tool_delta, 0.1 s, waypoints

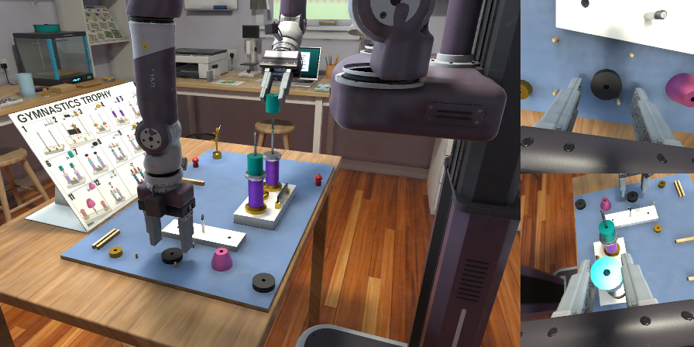R 30 195 901, -24 71 -67, -94 0 34, 34. L -177 420 628, 0 100 0, 94 0 -34, 60. Base. Camera 471, 0 40 92, 100 0 0

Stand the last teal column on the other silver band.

R498500502500500500490 L500500500500501500500 B501500500
